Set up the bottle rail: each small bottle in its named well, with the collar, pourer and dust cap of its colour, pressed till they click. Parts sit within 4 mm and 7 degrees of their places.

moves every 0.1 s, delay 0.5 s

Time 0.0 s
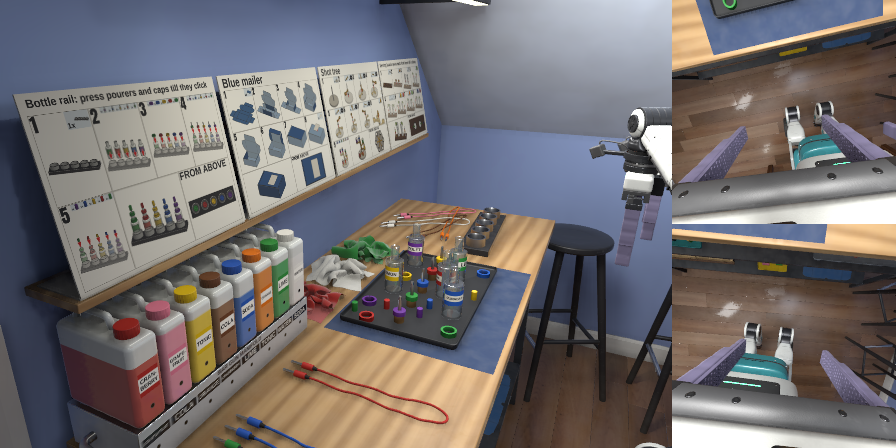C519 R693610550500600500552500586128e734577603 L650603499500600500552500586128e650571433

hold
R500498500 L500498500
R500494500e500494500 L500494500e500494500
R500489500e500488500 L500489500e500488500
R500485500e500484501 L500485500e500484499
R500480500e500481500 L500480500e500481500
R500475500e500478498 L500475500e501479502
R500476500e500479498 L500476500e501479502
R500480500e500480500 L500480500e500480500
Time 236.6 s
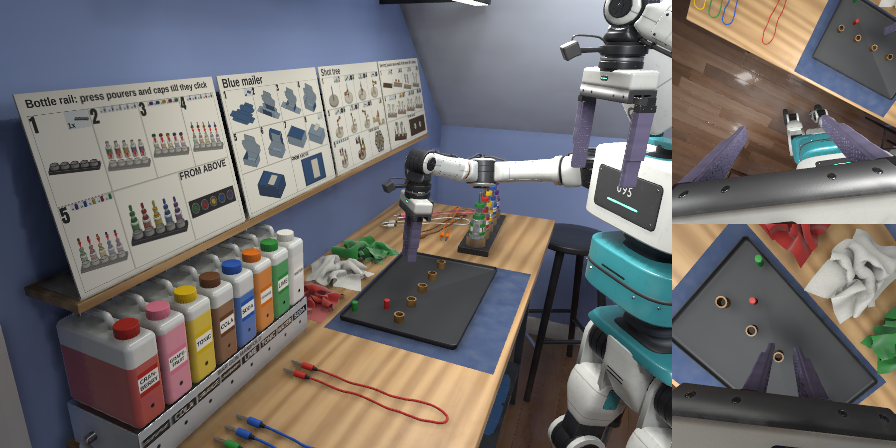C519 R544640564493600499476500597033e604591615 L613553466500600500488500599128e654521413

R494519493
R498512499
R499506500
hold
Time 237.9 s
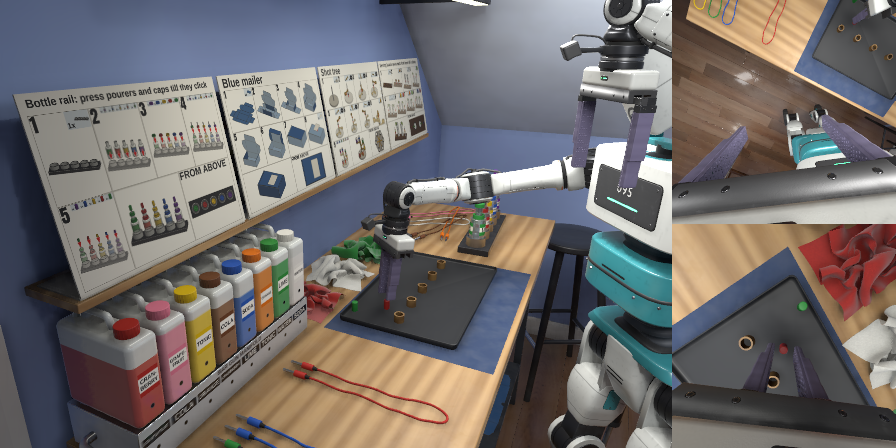C519 R532656548492600497463500593033e597596595 L613553466500600500488500599128e654521413

R500500500500500500475
hold
hold
hold
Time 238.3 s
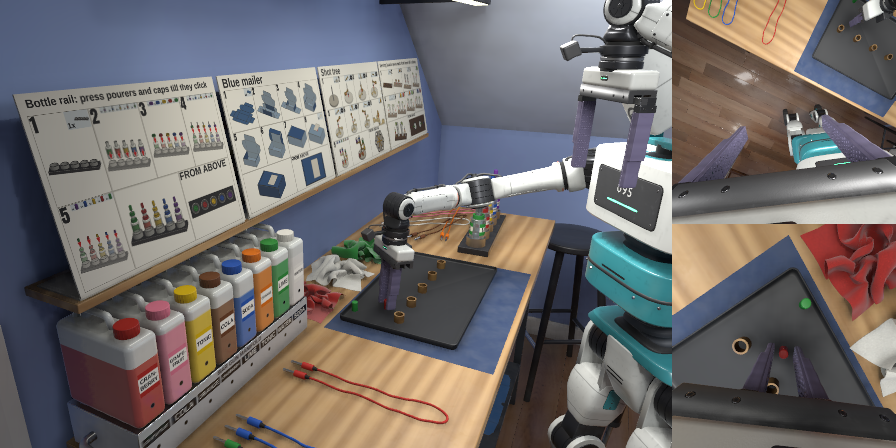C519 R532661548492600496463500593033e597598595 L613553466500600500488500599128e654521413

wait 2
R500498500
R500491499
R500484499
R501482500e498490503
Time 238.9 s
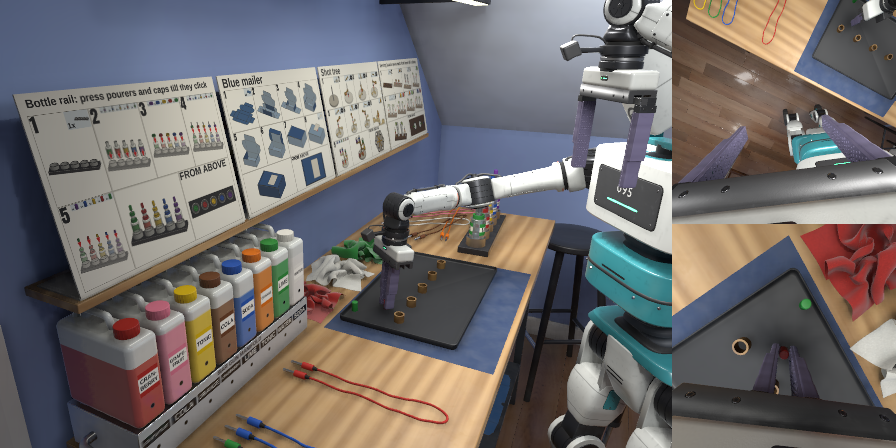C519 R532661548492600496463500593014e597598595 L613553466500600500488500599128e654521413

R501484501e498490503
R500490501
R500496500
hold
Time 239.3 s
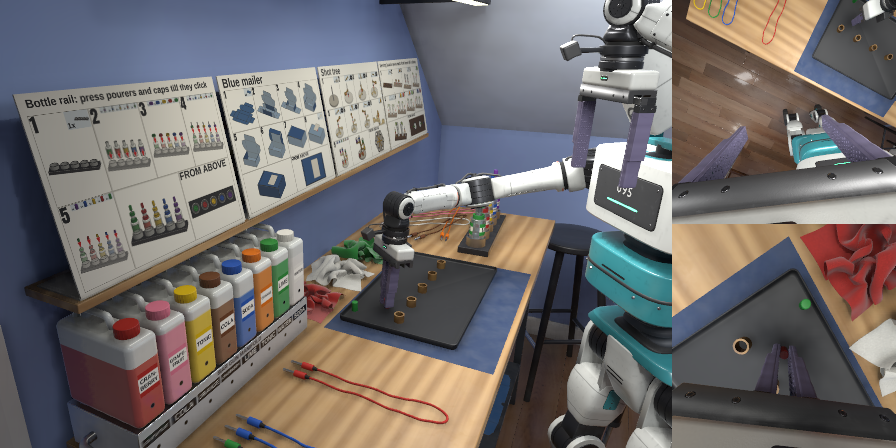C519 R532659547492600496463500593014e597596595 L613553466500600500488500599128e654521413

hold
R505497506500501500500
R511494513500503500500
R518489523500506500500
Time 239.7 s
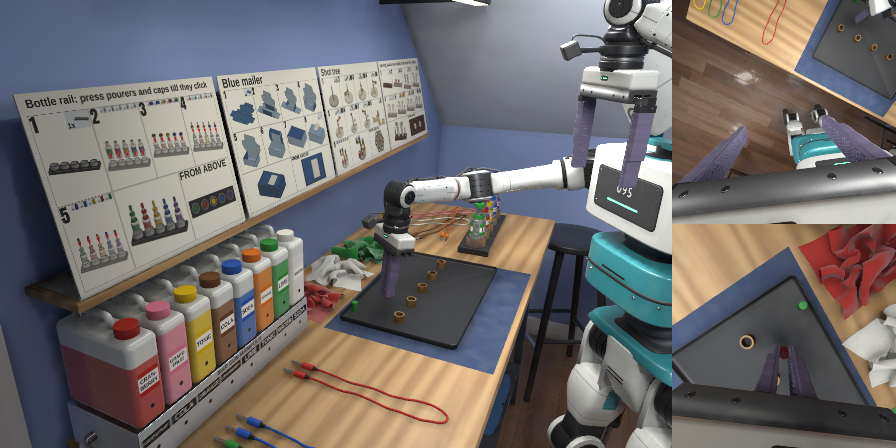C519 R532653548492600496462500593014e597594596 L613553466500600500488500599128e654521413

R525486531500508500500
R529484536500509499500
R531483539500510498500
R531483541500510498500
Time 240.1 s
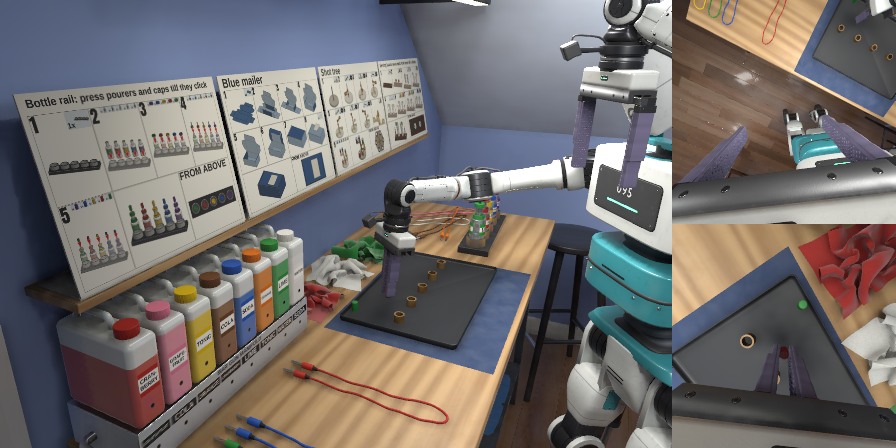C519 R535652550491600497465500594014e598594600 L613553466500600500488500599128e654521413

R531484542500510499500
R531484541500510499500e529488537
R532483539500510499500e531488534
R532482540500510499500e533489531
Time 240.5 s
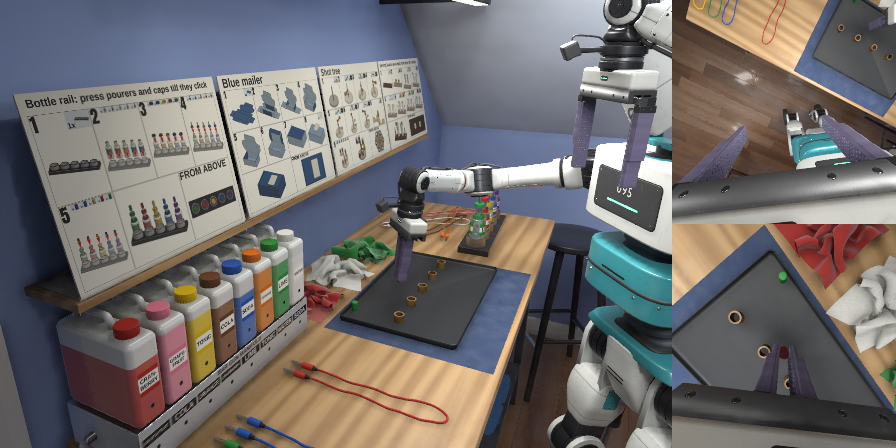C519 R545645563490599498476500597014e606594617 L613553466500600500488500599128e654521413

R532482541500510498500e536486530
R532483541500510498500e538486527
R531483540500510499500
R531483539500510499500
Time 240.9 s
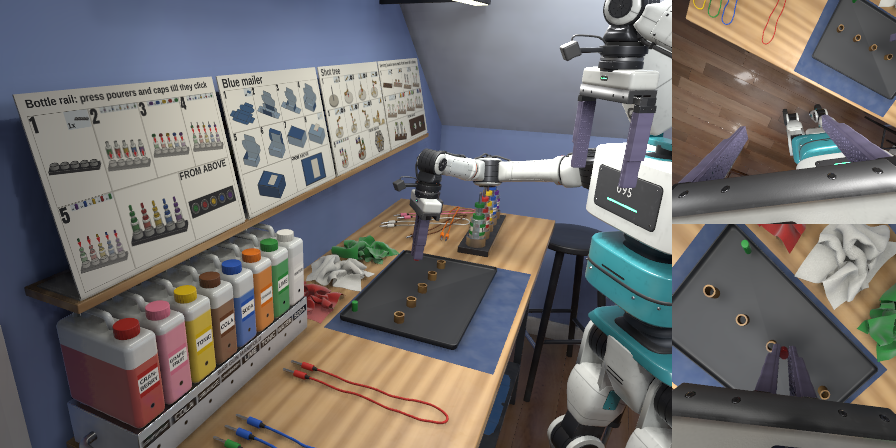C519 R558638582490599499491500600014e619590634 L613553466500600500488500599128e654521413

R531482539500510499500
R531483539500510499500
R531483540500510499500
R530484541500510499500
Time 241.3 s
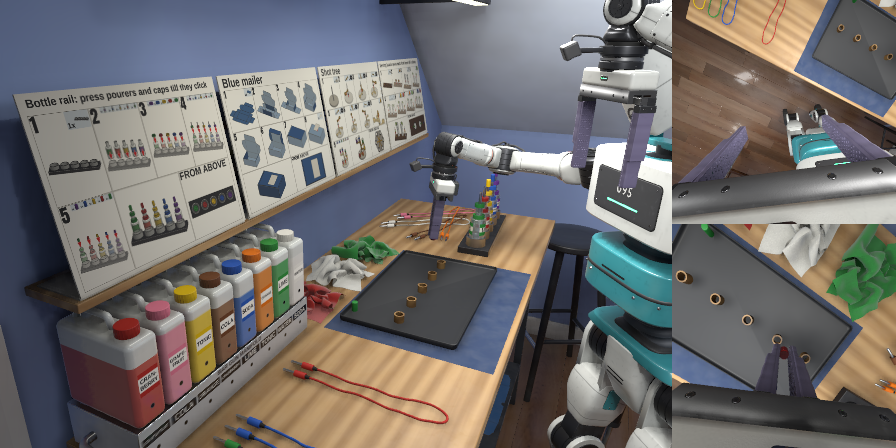C519 R573630600491600500507500600014e636583647 L613553466500600500488500599128e654521413

R529484541500510500500e542485503
R529483540501510500500
R530482539501510499500
R531482538500510499500
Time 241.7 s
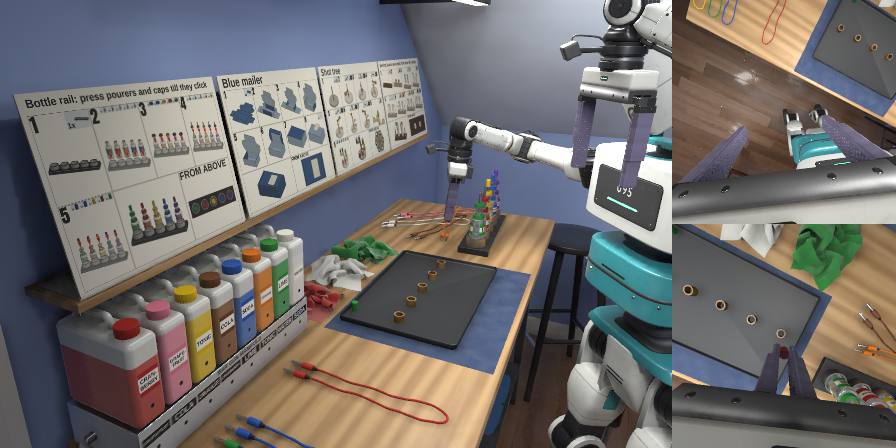C519 R586622617491600502522500598014e657575654 L613553466500600500488500599128e654521413

R531483538500510500500
R532485538500510500500e537479489
R532486538501510499500e535473486
R530488537501510499500
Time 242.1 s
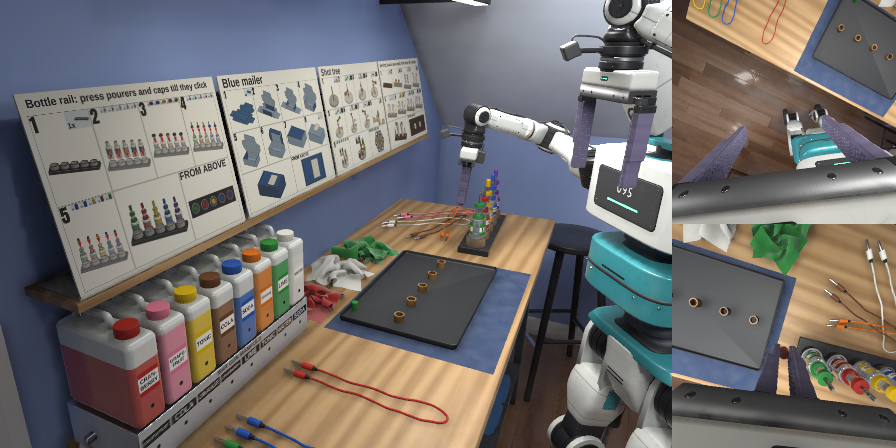C519 R601614637492600503539500592014e676569654 L613553466500600500488500599128e654521413

R526494534501509500500
R517504524501506500500
R509510512500503500500
R503508505
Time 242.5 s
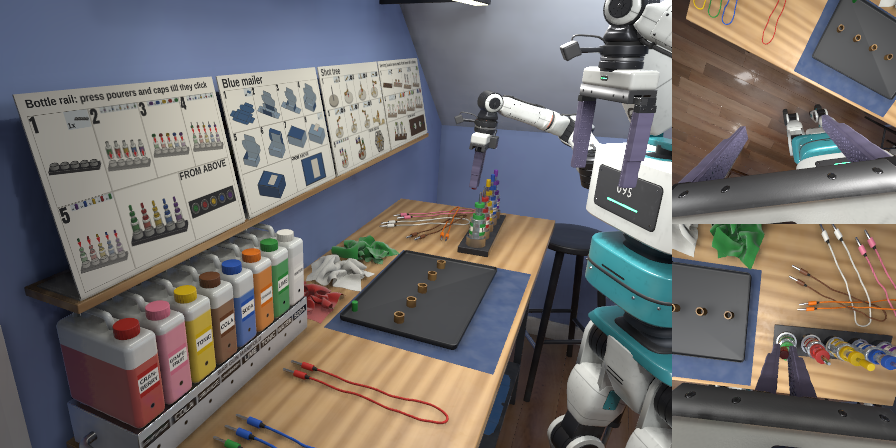C519 R615607655492600504553500585014e692560650 L613553466500600500488500599128e654521413

R501503502
hold
hold
hold
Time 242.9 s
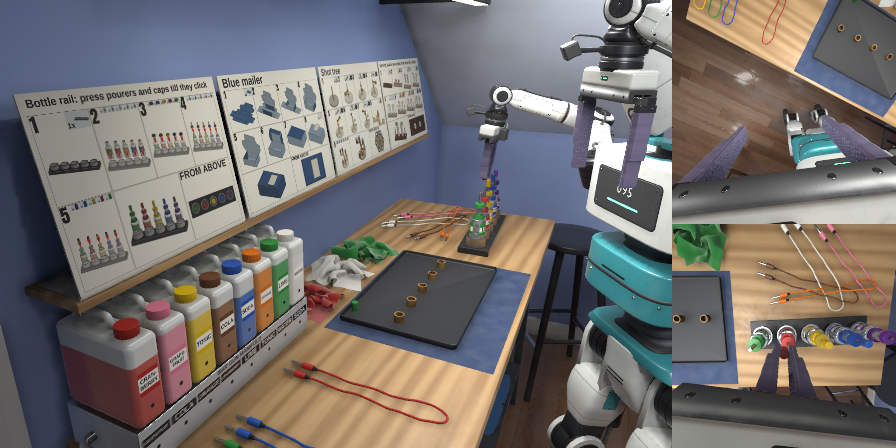C519 R623607665493600505560500580014e699559647 L613553466500600500488500599128e654521413

R500506500
R500512500
R500513500
R500511500
R500506500
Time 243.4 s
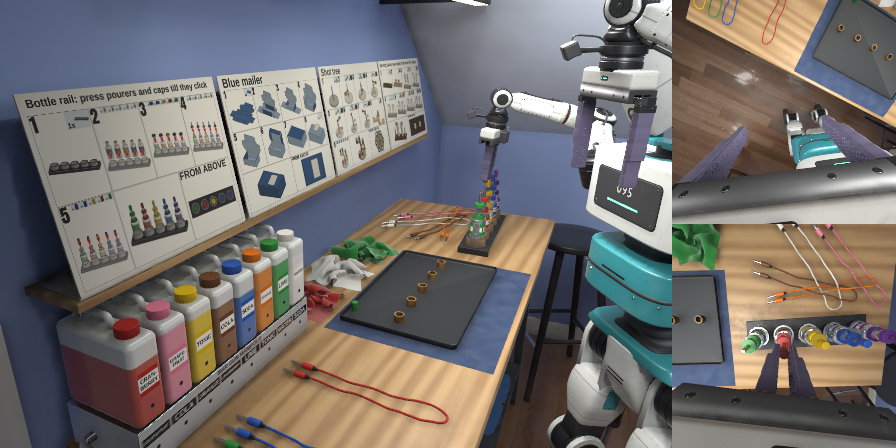C519 R624608666493600505561500580014e700559647 L613553466500600500488500599128e654521413

hold
hold
R500506500
R501512499
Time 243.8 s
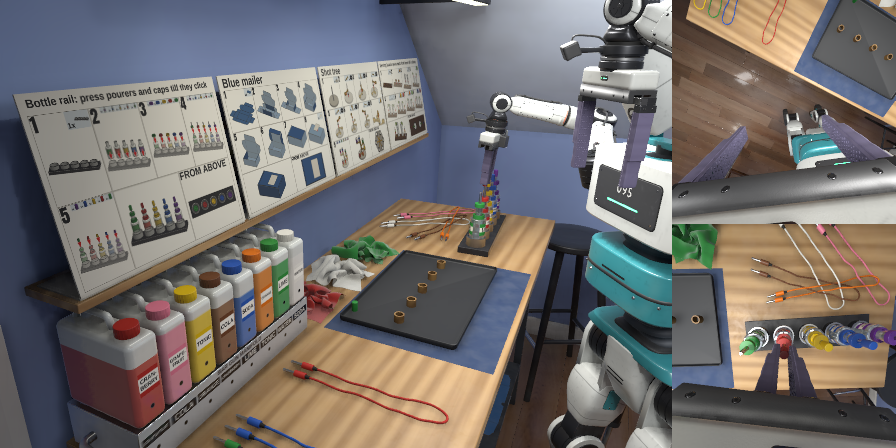C519 R624613666493600505560500580014e700560646 L613553466500600500488500599128e654521413

R501513499
R500512500
R500511500
R500510500
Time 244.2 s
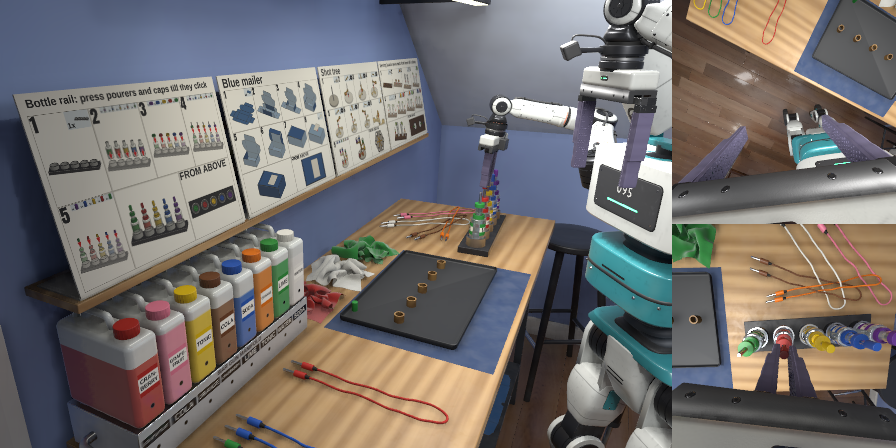C519 R624614666493600505560500580014e701560646 L613553466500600500488500599128e654521413

R500506500
R500501500
R500496500
R500492499
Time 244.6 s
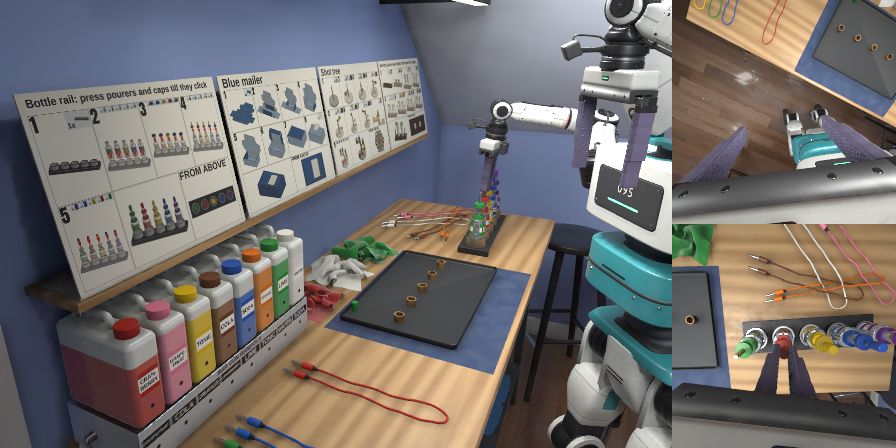C519 R624617666492599506561500579014e702560646 L613553465500600500488500599128e654521413

R500492499
R500495500
R500498500
hold
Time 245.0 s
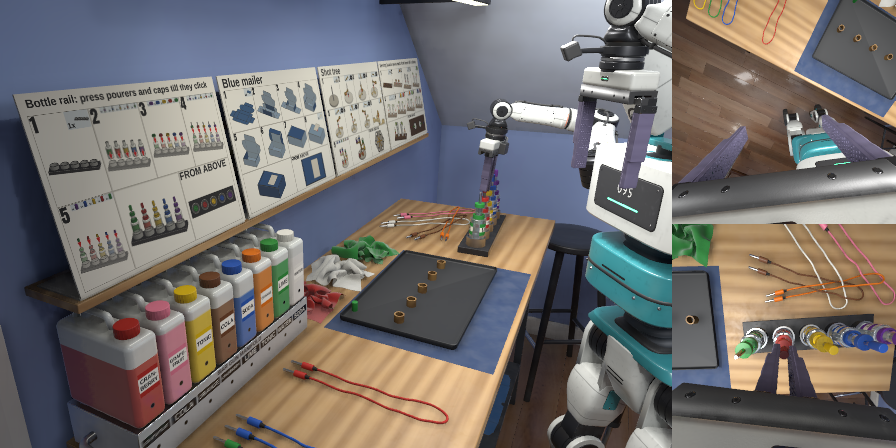C519 R624617666493600505561500580014e701560646 L613553466500600500488500599128e654521413

hold
R500505500
R500509500500500500518
R500506500
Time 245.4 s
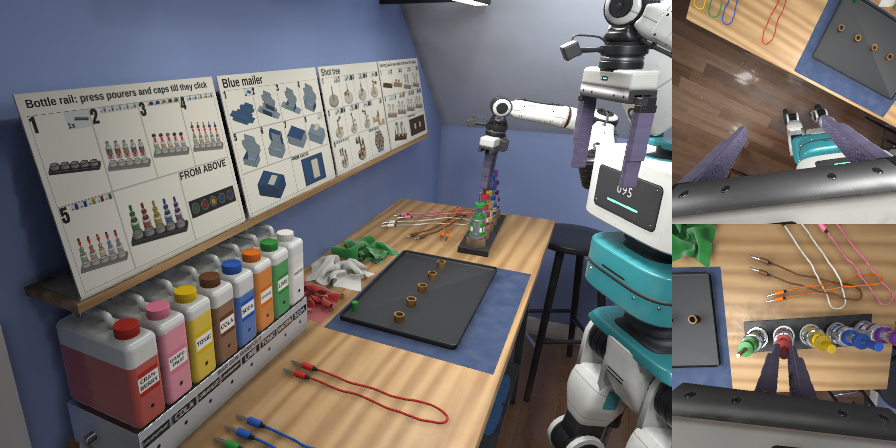C519 R624614666492600505561500580014e701560646 L613553466500600500488500599128e654521413

hold
hold
hold
hold
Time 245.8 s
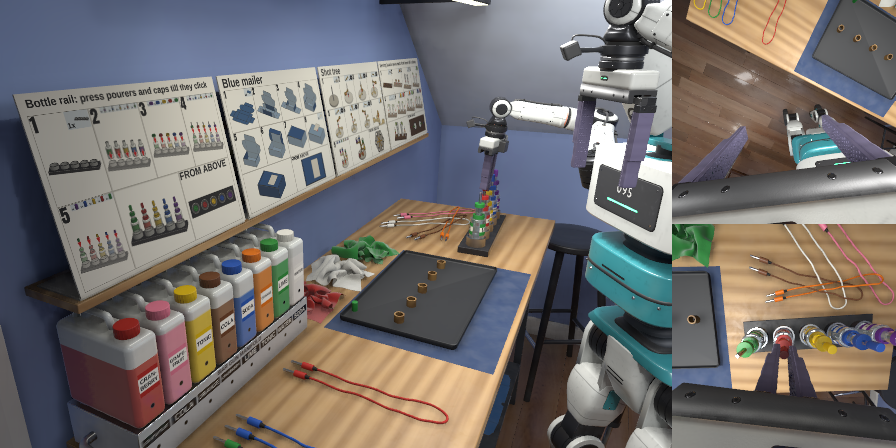C519 R624617666493600505560500580014e701560646 L613553466500600500488500599128e654521413

R500492500
R499483498
R492478489
R482478480501500501500e484501507
R472488470502499501500
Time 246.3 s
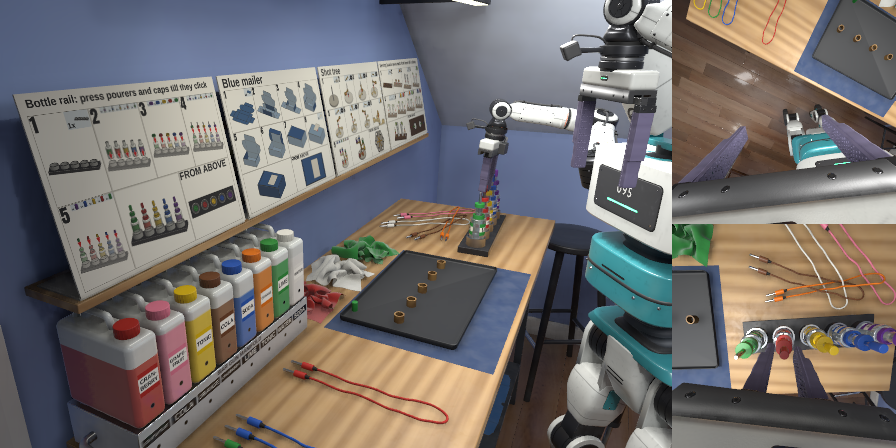C519 R624617666493600505560500580032e701560646 L613553466500600500488500599128e654521413

R467500464501498501500
R465508463501498502500
R464511463501499503500
R464512463501499502500
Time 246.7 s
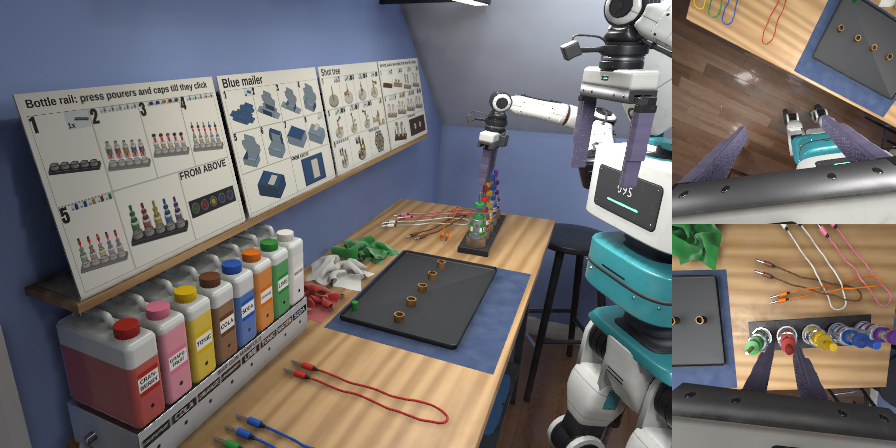C519 R618607659491599507560500580032e697559648 L613553466500600500488500599128e654521413

R464513463501498502500
R464515463501498502500
R464516463501499503500
R465515463501499503500
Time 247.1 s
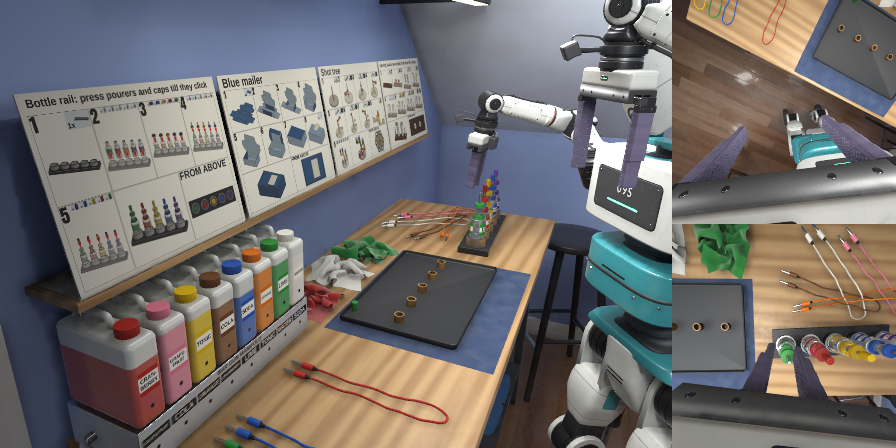C519 R603611643489599509559499581032e683561652 L613553466500600500488500599128e654521413

R465512463501498502500
R464511464501498502500
R464512463501499503500e451525480
R465513462501499503500e457513479
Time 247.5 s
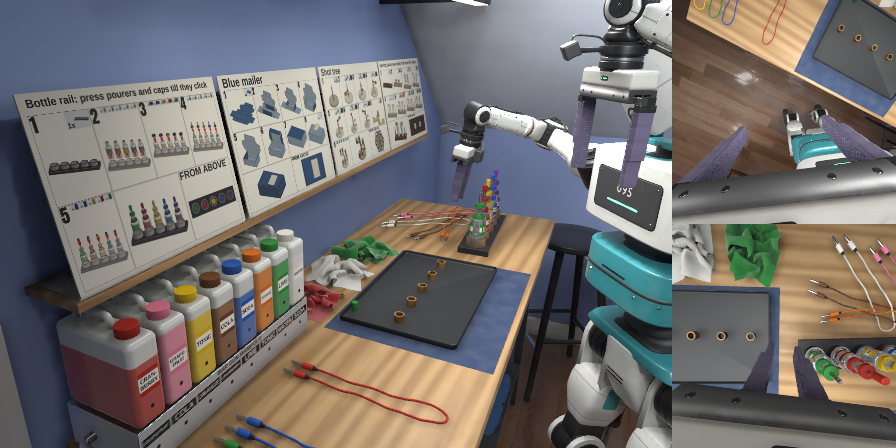C519 R587617626486598510557500582032e662571654 L613553466500600500488500599128e654521413

R465512462501498503500e461506478
R464513463501498502500e463502476
R464515463501498502500e466501475
R465515463501499503500e468502473
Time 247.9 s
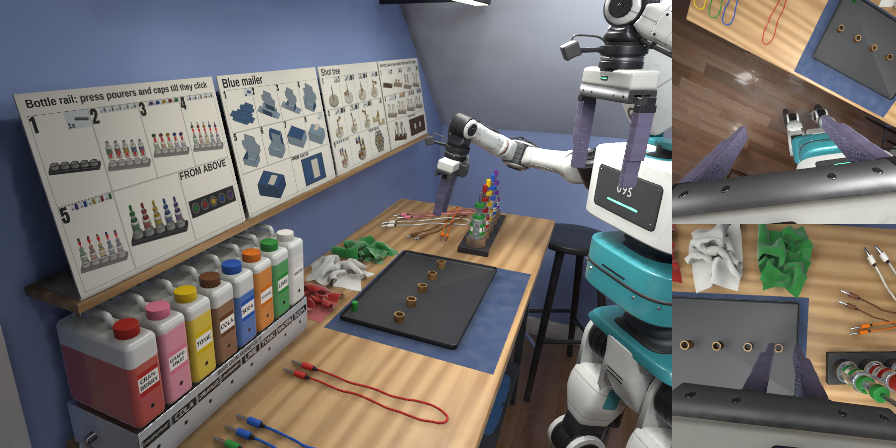C519 R571623609483598512555500583032e638586647 L613553466500600500488500599128e654521413

R466514463501499503500
R466513462501498503500
R465514462501498503500
R464513464501498503500
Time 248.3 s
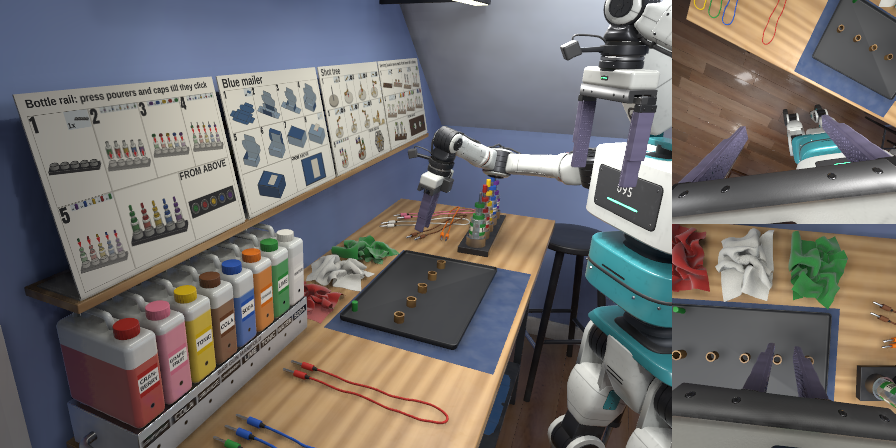C519 R555629592480597513553499585032e620587636 L613553466500600500488500599128e654521413

R464512464501498503500
R464512464501499503500
R464513464500499503500
R464516464500498503500
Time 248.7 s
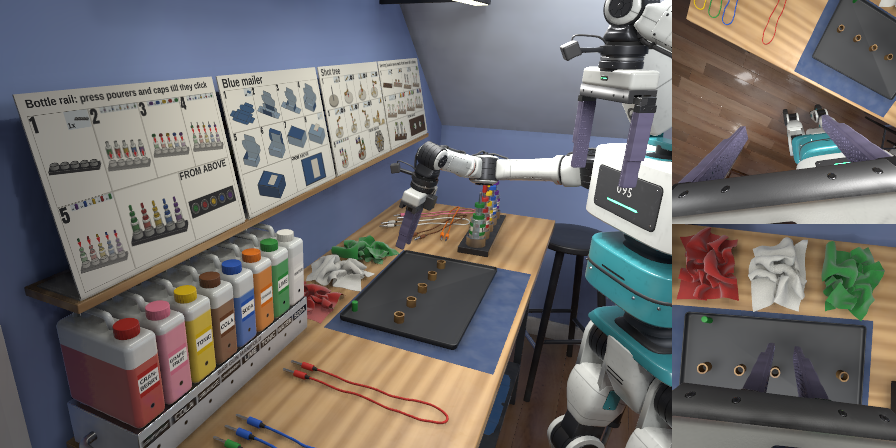C519 R542634578477596515552499586032e607590620 L613553466500600500488500599128e654521414

R464519464501498503500
R468523468501498503500
R474525474
R484523484500499502500
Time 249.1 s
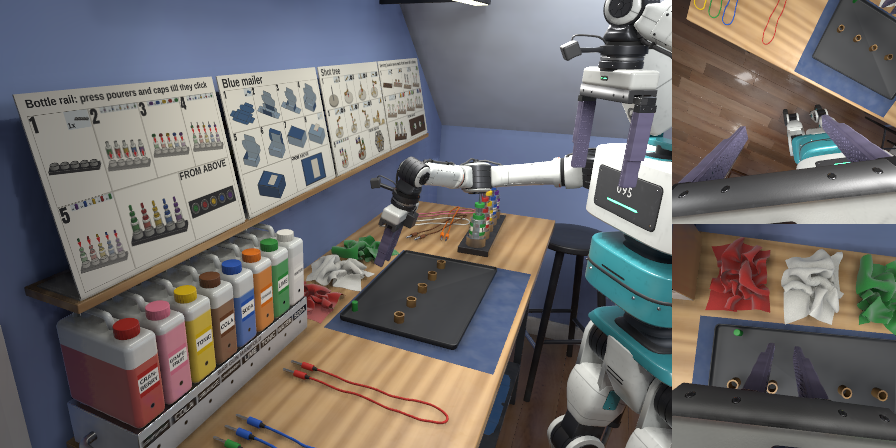C519 R524640559474595516550499587032e597590601 L613553466500600500488500599128e654521414

R493518493
R498512499
R499505501
R499502501
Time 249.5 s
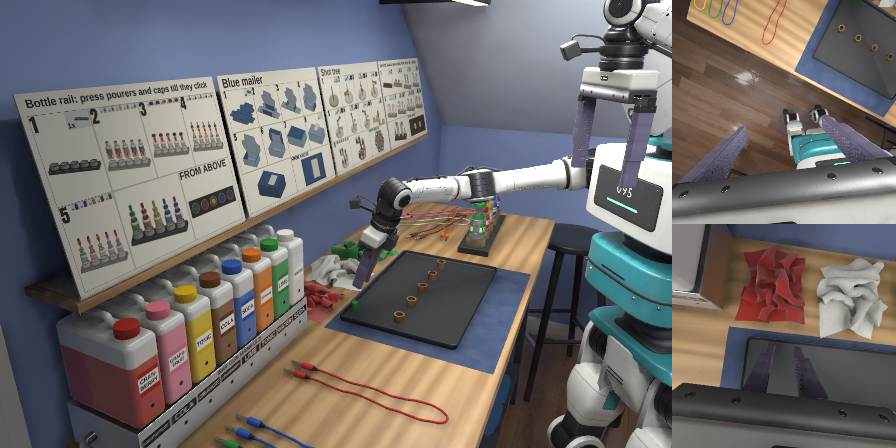C519 R512650546471594517548499588032e593590578 L613553466500600500488500599128e654521414

hold
hold
hold
R501506500
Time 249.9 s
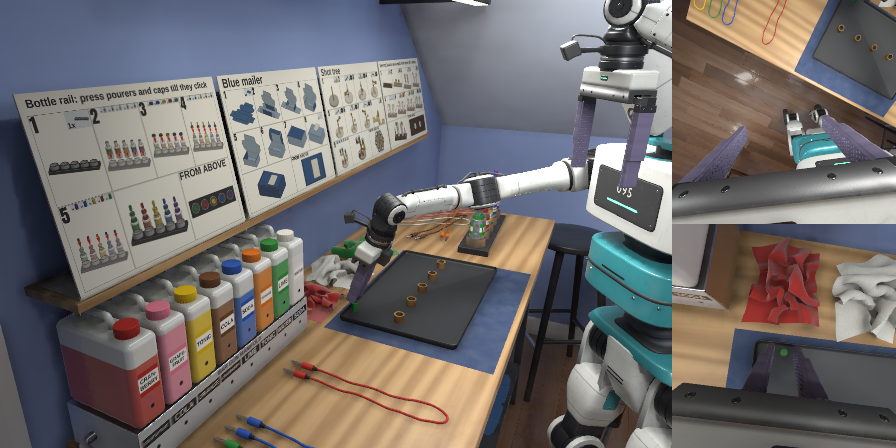C519 R511654545470594517548500588032e594592574 L613553466500600500488500599128e654521414

R501513500
R500516500
R500514500
R501509500
hold
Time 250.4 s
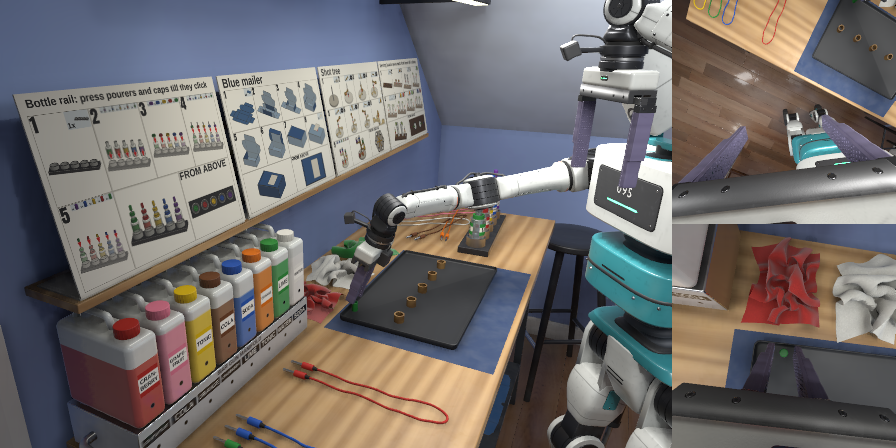C519 R511655545470594517548500588032e594592574 L613553466500600500488500599128e654521413

hold
R500500500500500500475
hold
hold
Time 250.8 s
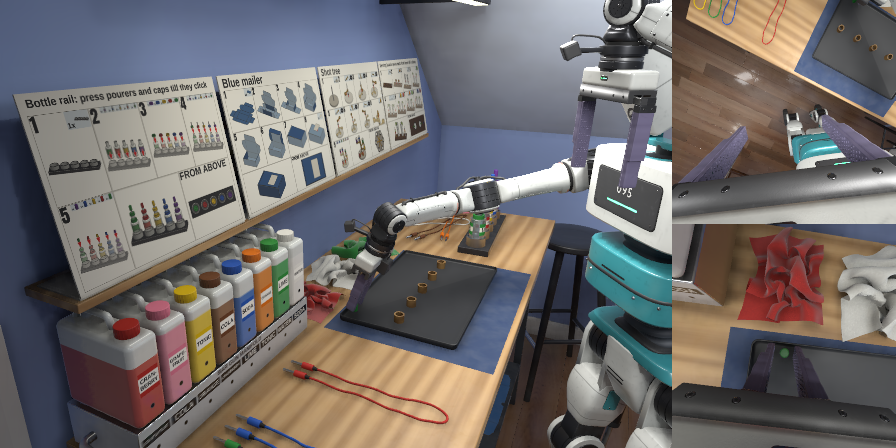C519 R511661545470594517548500588032e595595574 L613553466500600500488500599128e654521413

hold
hold
hold
R500498500
R500491500
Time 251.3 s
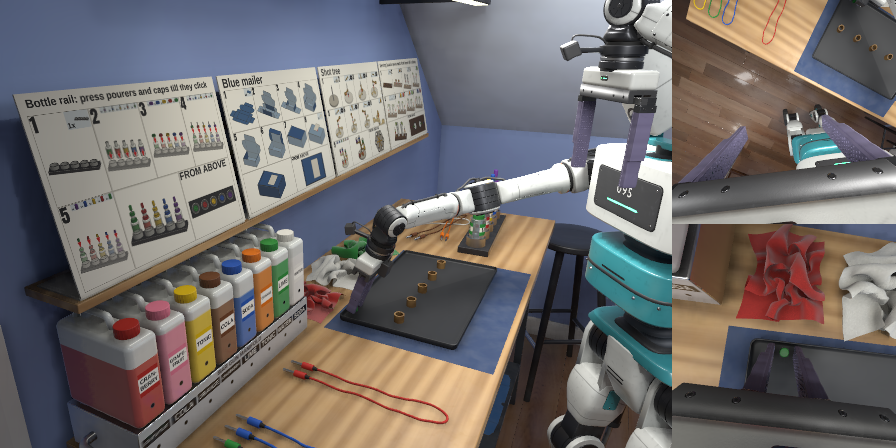C519 R511661545470594517548500588015e595595574 L613553466500600500488500599128e654521413

R500484500
R500481500
R501483500
R501490501
R500497500
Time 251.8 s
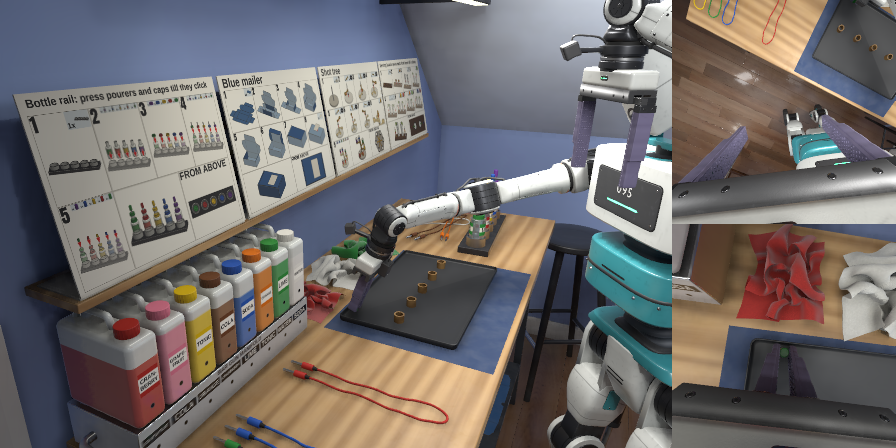C519 R511660545470594517548500588015e594595574 L613553466500600500488500599128e654521413

hold
hold
R504497507
R510494516
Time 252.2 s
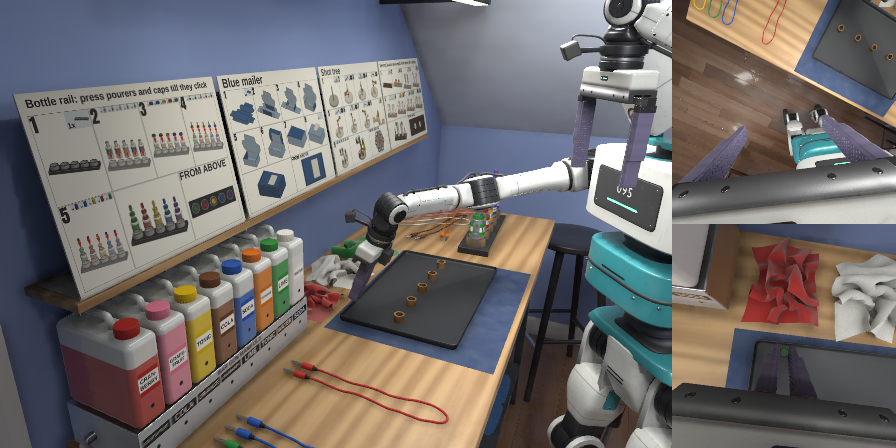C519 R511653545470594517548500588015e594592576 L613553466500600500488500599128e654521413

R516491527500499500500
R521487534500498500500e509502552
R526484539499498499500
R530483541500498499500
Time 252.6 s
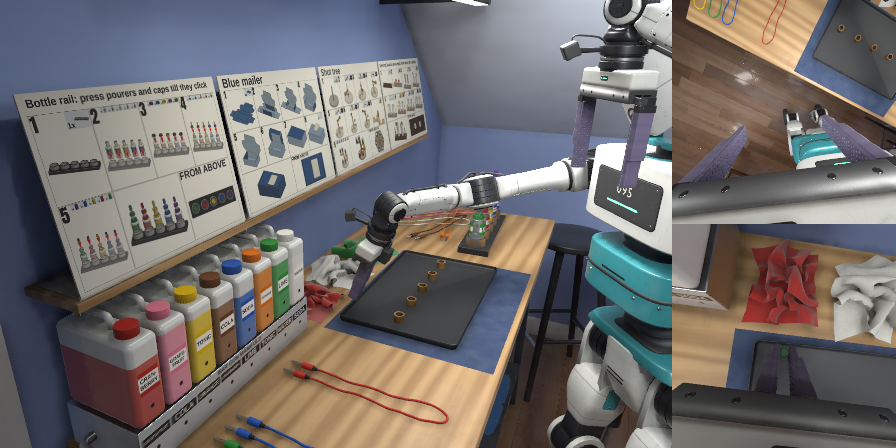C519 R512652546470594517548500588015e594592577 L613553466500600500488500599128e654521413

R530483542500498499500
R529484543500498498500
R528483542500497498500
R527482541
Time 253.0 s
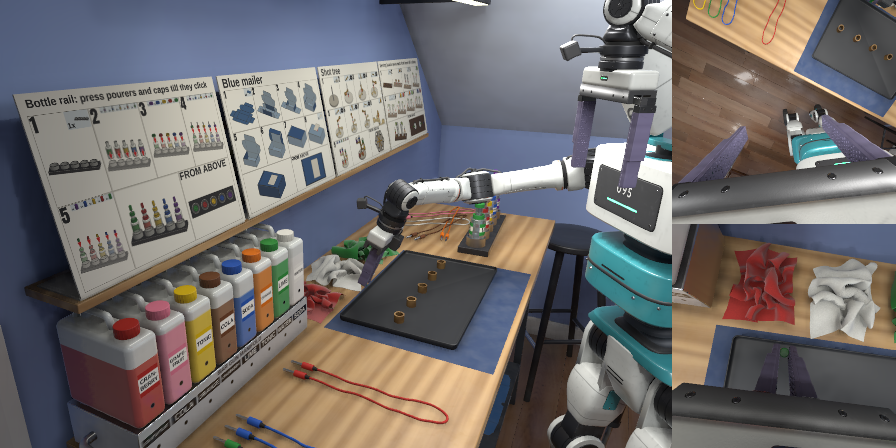C519 R521647560468594516546501589015e598594599 L613553466500600500488500599128e654521413

R528482541500498499500
R528483541500498499500e532488537
R529483541500498499500
R529483540500498499500
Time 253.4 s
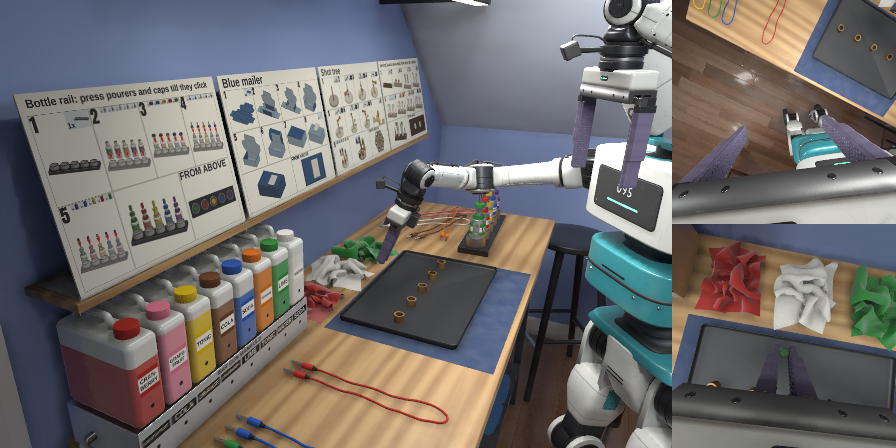C519 R533639579468594514542501591015e607593620 L613553466500600500488500599128e654521413

R531484540500497499500
R532485540500497499500
R532485540500498499500
R533484540500498499500
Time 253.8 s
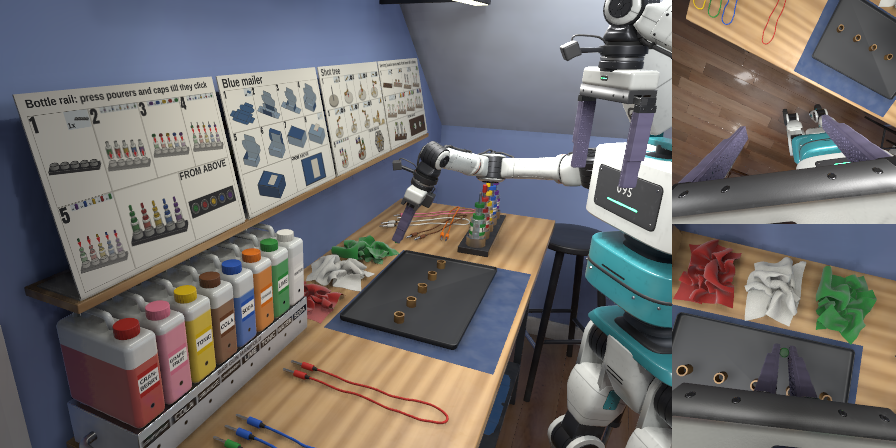C519 R546631597468594513539501592015e621588637 L613553466500600500488500599128e654521413

R534483539500498500500
R536483538500498500500
R537483536500498499500
R538483533500497499500e549484502
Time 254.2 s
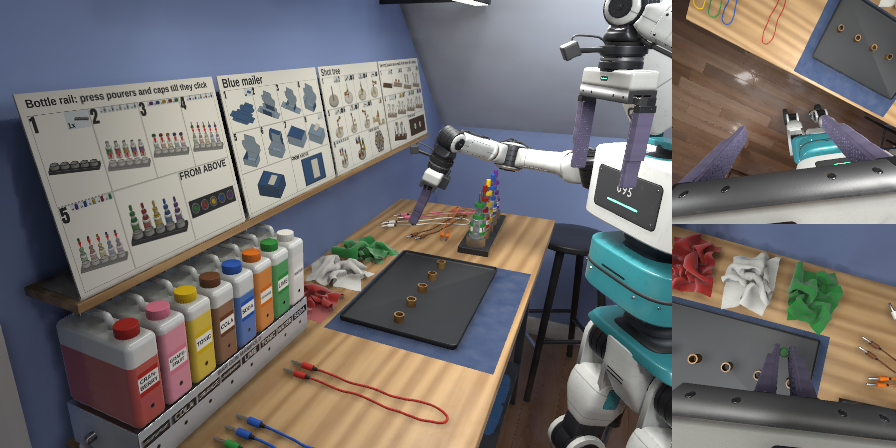C519 R562623617467594512535500594015e641582649 L613553466500600500488500599128e654521413

R540483528
R544484523500498500500
R546485519500498499500
R547486516500498499500
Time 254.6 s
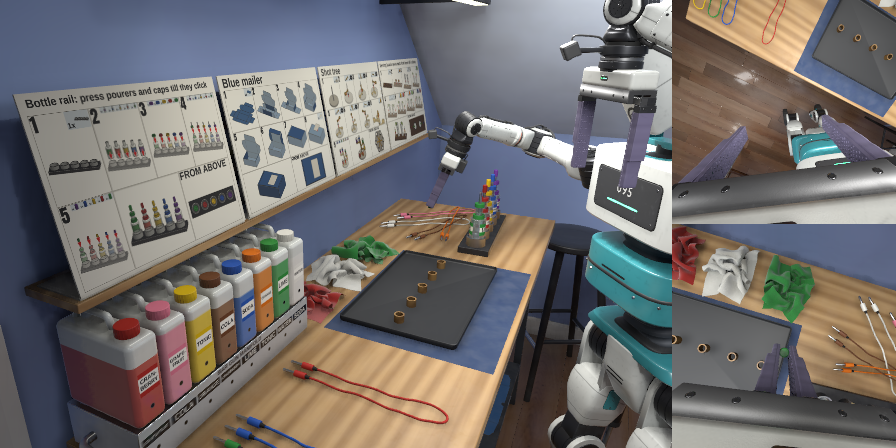C519 R576616632467594511532500595015e664572654 L613553466500600500488500599128e654521413

R547489514500498499500
R544493513500498499500e543504483
R531501509e529506487
R516508505e517504492
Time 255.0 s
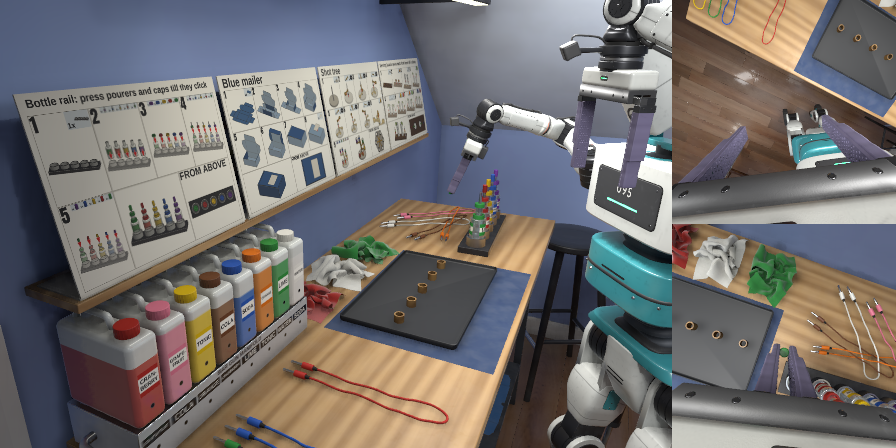C519 R595609643466594510528500596015e688566652 L613553466500600500488500599128e654521413

R506507502e507503497
R502503500
hold
hold
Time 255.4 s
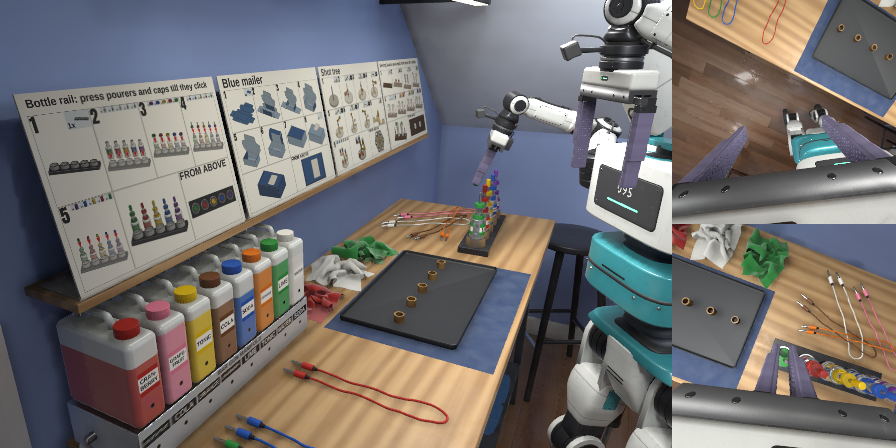C519 R613606648466594509526500597015e707567645 L613553466500600500488500599128e654521413

hold
R499505500
R499510499
R500511499
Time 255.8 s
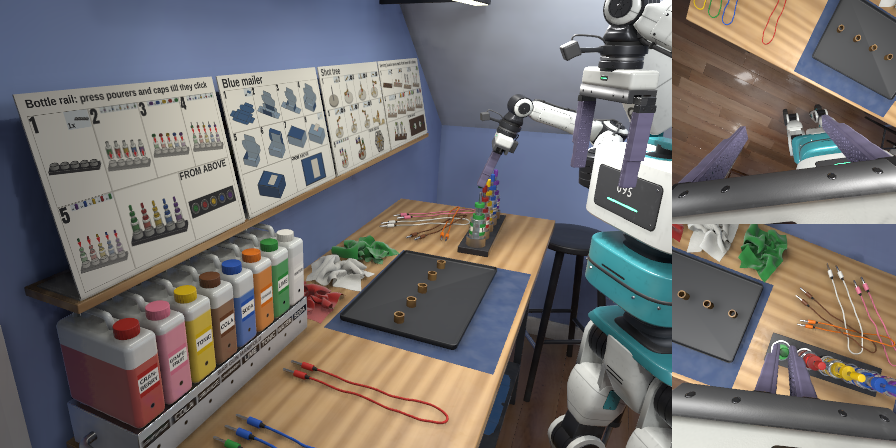C519 R615608649467594509526500597015e709568644 L613553466500600500488500599128e654521413

R500509499
R501506500
hold
R500505500
hold
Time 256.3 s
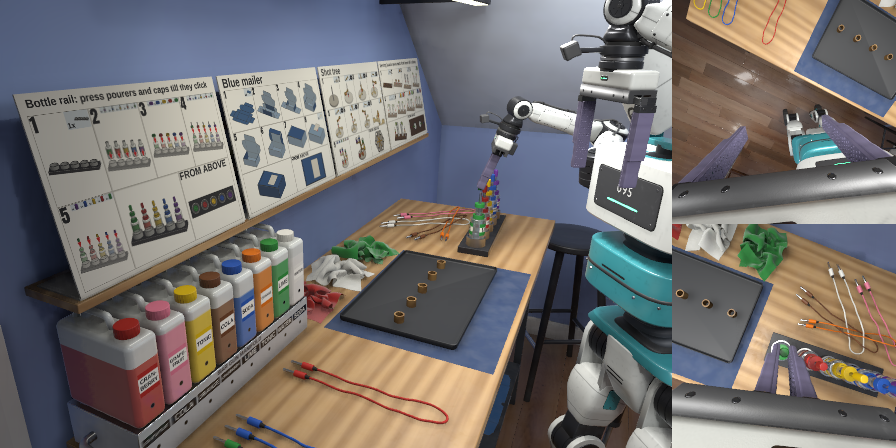C519 R615611648467594509526500597015e709568643 L613553466500600500488500599128e654521413

hold
hold
R500505500
R500511500
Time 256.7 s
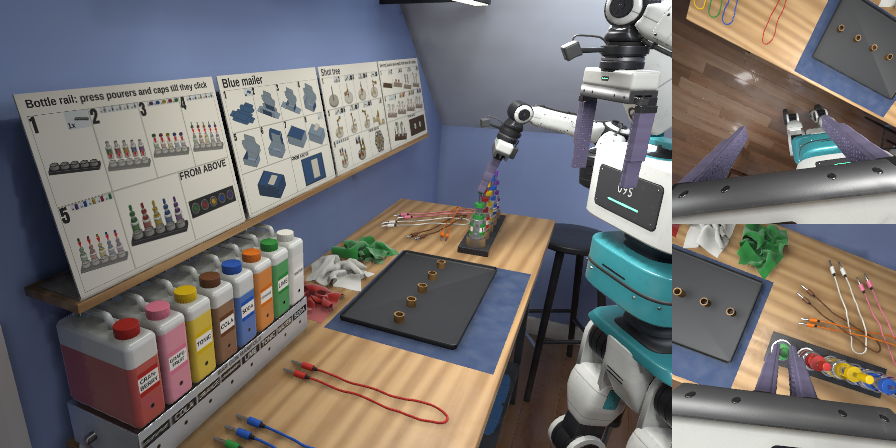C519 R615613648467594509526500597015e710568643 L613553466500600500488500599128e654521413

R500513500
R500512500
hold
hold
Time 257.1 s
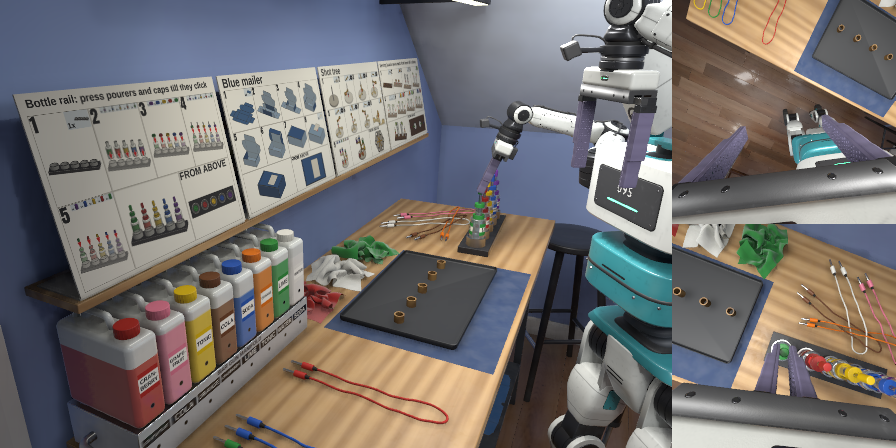C519 R615613648467594509526500597015e710568643 L613553466500600500488500599128e654521413

R499503500
R498498500
R498494500
R500490500
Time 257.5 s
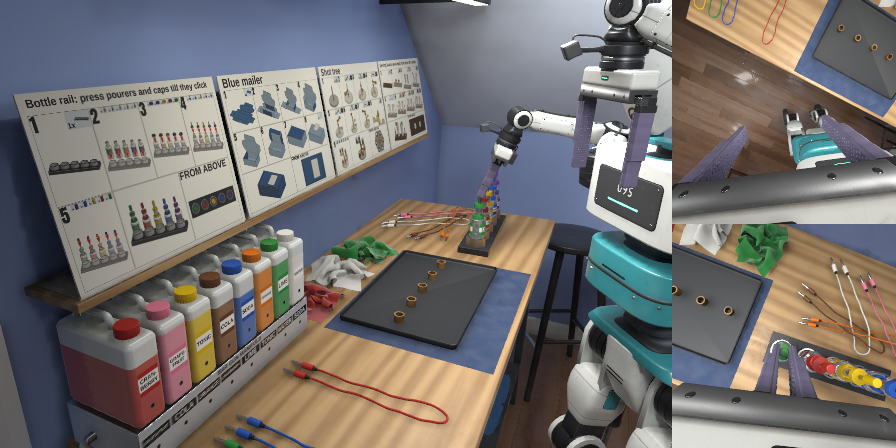C519 R615617648466594509526500597015e711569642 L613553466500600500488500599128e654521413

R501492499
hold
R500499500
hold
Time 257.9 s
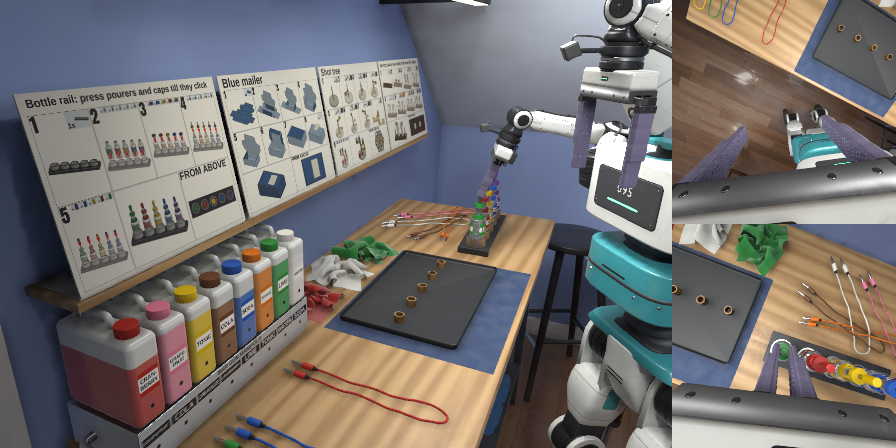C519 R615616648467594509526500597015e710568643 L613553466500600500488500599128e654521413

hold
R500504500
R501509500500499500517
hold
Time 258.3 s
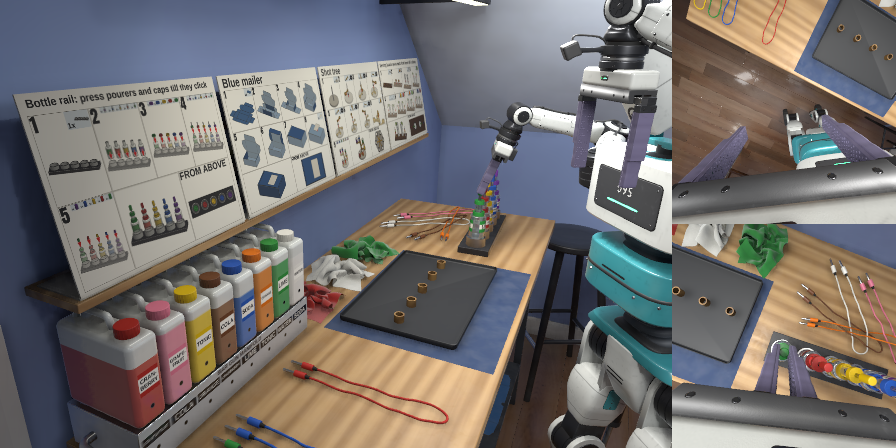C519 R615614648467594509526500597015e710568643 L613553466500600500488500599128e654521413

R500501500500500501500
hold
hold
hold
R500494500
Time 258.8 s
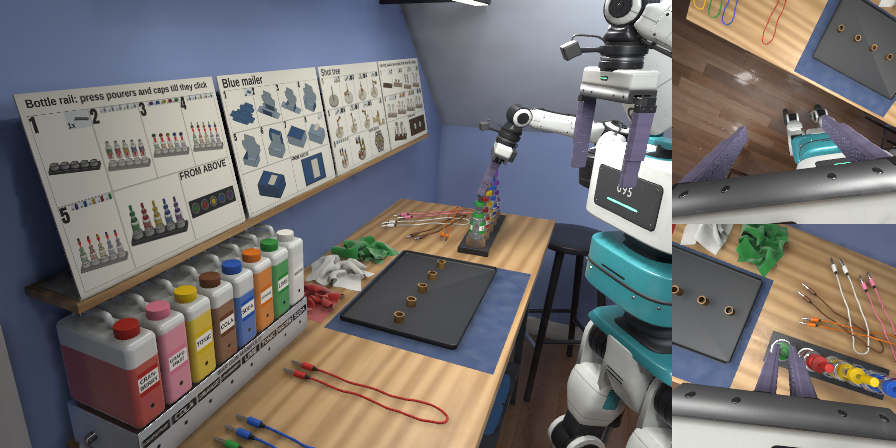C519 R615617648467594509525500597015e711568643 L613553466500600500488500599128e654521413

R500486500500500500505e494502503
R500475499e493499504
R500467499500500500540e490496505
R500463500
